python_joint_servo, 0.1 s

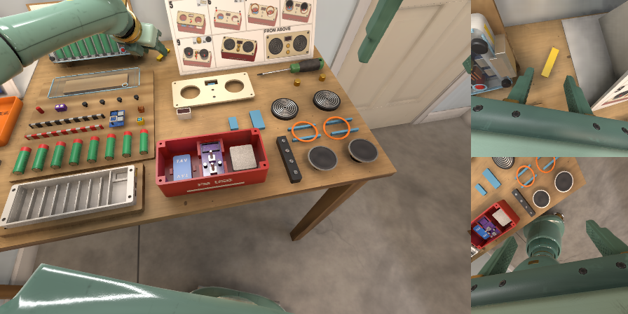R joints 136 38 -95 106 -103 121 -153, 453 -158 288, 0 0 -100, 0 -100 0, 110. L joints 91 42 -86 61 86 -56 37, 751 355 46, 60 -3 -80, -6 -100 -1, 49. Torso joints 227. Base. Camera 183 12 446, 52 9 -85, 17 -98 0
right.servo_j([2.366, 0.669, -1.657, 1.848, -1.792, 2.111, -2.672])
right.gripper.move(0.110)
left.servo_j([1.592, 0.731, -1.500, 1.068, 1.494, -0.970, 0.639])
left.gripper.move(0.049)
torso.move(0.227)
base.move(0.000, 0.000, 0.000)

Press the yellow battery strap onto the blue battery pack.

left.servo_j([1.587, 0.717, -1.501, 1.047, 1.489, -0.955, 0.631])
